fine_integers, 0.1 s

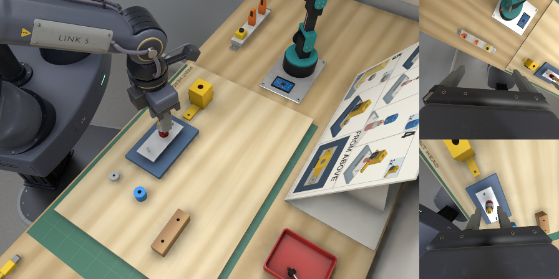R 405 -117 860, 0 0 -100, 73 -68 0, 36. L 512 253 1021, 0 0 -100, 0 -100 0, 110. Base. Camera 604 -531 1459, -12 53 -84, 98 19 -2
40454,-11747,86017,-28773,-12529,-41,3644,51224,25256,102119,31412,-3,-28,11000,0,0,0

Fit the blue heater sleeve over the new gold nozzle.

40488,-11810,86453,-28770,-12530,-34,3645,51236,25283,102099,31415,-2,-15,11000,3,1,2
